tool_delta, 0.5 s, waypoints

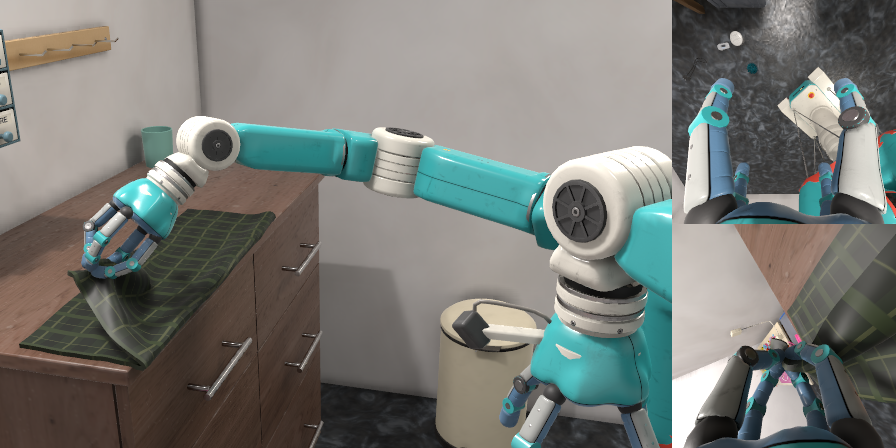R -304 355 808, -63 63 -45, 77 49 -40, 2, tips 0 -7 120, 11 0 120, 0 8 120, -5 0 119. L 186 363 446, 0 100 0, -51 0 86, 126, tips 0 73 123, 73 0 123, 0 -73 123, -73 0 123. Camera 1249, 0 35 94, 100 0 0

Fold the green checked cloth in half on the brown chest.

R519490557495498499498t500522483i467500472m500469472r528500473
